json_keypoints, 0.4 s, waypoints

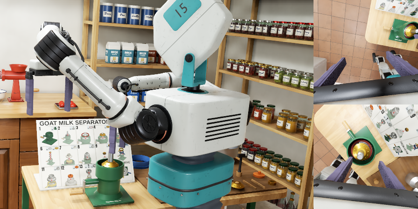R 459 -22 1014, 1 0 -100, 44 -90 0, 82. L 426 310 1208, 0 0 -100, 0 -100 0, 128. Base. Camera -799 1010 1530, 70 -69 -20, -69 -72 8
{"right": {"points": [458.7, -22.3, 1133.5, 437.0, 23.8, 1013.4, 481.8, -68.3, 1013.7]}, "left": {"points": [425.5, 310.4, 1327.7, 425.6, 236.4, 1207.7, 425.6, 384.4, 1207.7]}, "base": [0.0, 0.0, 0.000]}

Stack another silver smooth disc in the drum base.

{"right": {"points": [420.1, -162.0, 1092.4, 397.8, -116.2, 972.3, 442.7, -208.3, 972.5]}, "left": {"points": [425.7, 309.9, 1327.5, 425.8, 235.9, 1207.5, 425.8, 383.9, 1207.5]}, "base": [0.1, 0.0, 0.000]}
